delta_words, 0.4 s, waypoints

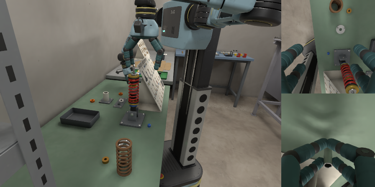R -78 457 1275, 25 97 5, -18 0 98, 0, tips 19 -7 129, 19 5 128, -19 13 131, -19 -13 131. L 14 118 518, 0 100 0, -96 0 26, 77, tips 19 47 131, 19 -47 131, -19 -47 131, -19 47 131. Base. Camera 511, 1 40 92, 100 -3 0

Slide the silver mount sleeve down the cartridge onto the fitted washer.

R left 37 up 120 near 99 cw 7t500506497i500490495m500481491r500518491 L right 0 close 1t500500500i500500500m500500500r500500500 B500500500
